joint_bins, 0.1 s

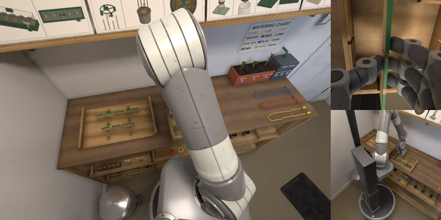R joints -50 34 -34 126 16 32 63, 468 113 121, 4 -12 -99, 30 -95 12, 0, tips 0 -13 176, 30 10 178, 0 10 178, -30 10 178. Torso joints 890. Base. Head 5 58. Camera 9 163 885, 53 5 -85, 9 -100 0

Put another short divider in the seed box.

128 128 128 128 128 128 128 0 128 128 128 128 128 128 128 128 128 128 128 128 128 128 128 128 128 128
